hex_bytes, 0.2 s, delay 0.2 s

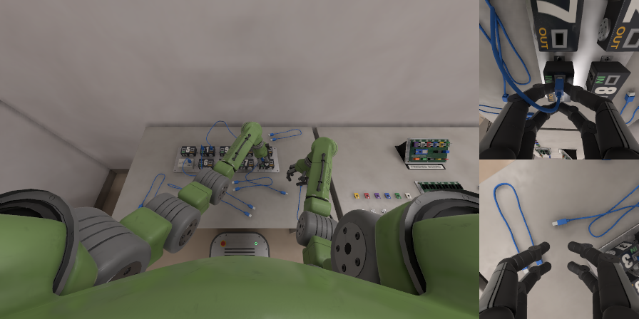R 281 751 314, -16 98 -8, -85 -9 52, 27, tips 19 -22 146, 18 22 146, -18 21 146, -18 -21 147. L 143 772 438, 37 93 -4, 4 3 100, 6, tips 19 11 145, 18 -11 146, -18 -4 147, -18 5 146. Base. Head 0 60. Camera 849, 0 87 49, 100 0 0

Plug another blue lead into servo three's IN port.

800800800800800800C908008008008008008008008008008008008008157FD83A7F37FD806FFF800800800800800800800800800800800800800800800800800
